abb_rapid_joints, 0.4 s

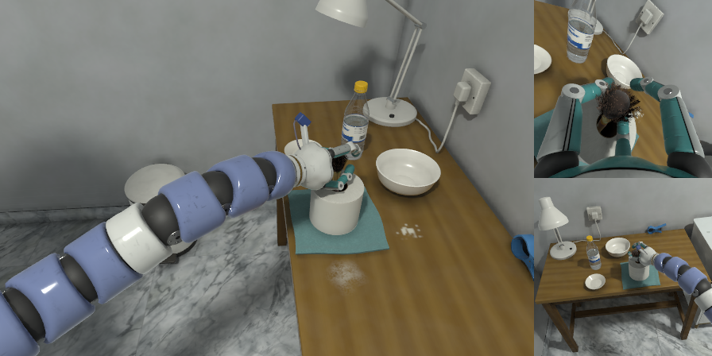R joints -4 12 -27 16 -31 -12 77, 874 372 864, 79 54 -29, 57 -82 2, 26, tips 0 -22 147, 17 10 147, -18 10 146. Torso joints 429. Camera 691 -216 1320, 2 76 -64, 100 -5 -3
MoveAbsJ [-4.4,12.1,-26.9,15.6,-31.2,-11.7,77.1], vmax, fine, tool0;
g_MoveTo 25.8;
Set_thumb [0.0,-22.1,146.7];
Set_index [17.4,10.2,146.6];
Set_middle [-17.5,10.4,146.4];
Set_torso [429.1];

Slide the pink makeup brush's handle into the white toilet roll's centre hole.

MoveAbsJ [-4.9,10.0,-31.3,18.9,-33.5,-14.1,66.7], vmax, fine, tool0;
g_MoveTo 59.2;
Set_thumb [0.0,-41.9,146.6];
Set_index [36.5,20.7,146.9];
Set_middle [-36.2,20.5,146.7];
Set_torso [430.5];
